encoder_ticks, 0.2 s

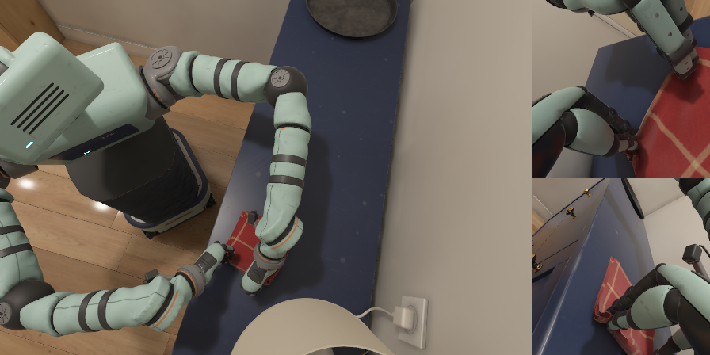R joints 103 26 -53 75 125 -76 -34, 569 146 821, 14 28 -95, -43 88 20, 0, tips 8 33 106, 17 40 105, 3 44 108. L joints -54 144 80 86 132 -48 -26, 658 186 820, 22 8 -97, -40 92 -2, 0, tips 13 -33 105, 19 -42 106, 4 -37 104. Torso joints 54. Camera 645 183 1525, -27 20 -94, 50 87 4
3221,2341,1446,2907,3468,1188,1660,0,8,33,106,17,40,105,3,44,108,1430,3683,2958,3031,3555,1506,1755,0,13,-33,105,19,-42,106,4,-37,104,54

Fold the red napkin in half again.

3222,2342,1444,2905,3470,1185,1662,0,15,62,94,16,26,98,4,31,101,1427,3685,2959,3029,3552,1511,1753,0,20,-76,76,13,-12,86,5,-25,96,54
